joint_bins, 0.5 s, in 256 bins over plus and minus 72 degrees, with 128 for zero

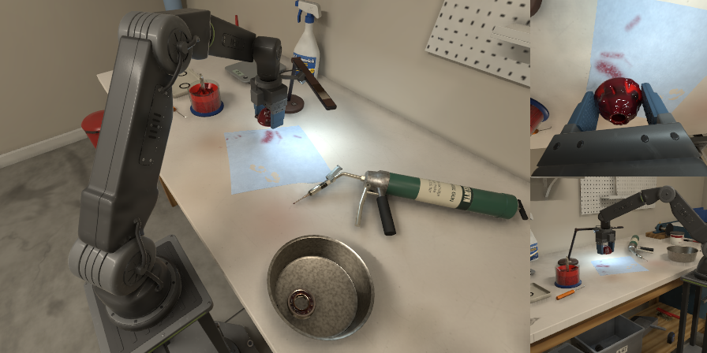R joints -32 38 78 0 64 32, 464 234 88, 0 0 -100, 0 -100 0, 66. Camera 75 -297 530, 39 57 -72, 81 -59 -2

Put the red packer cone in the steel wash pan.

131 120 137 128 126 125 153
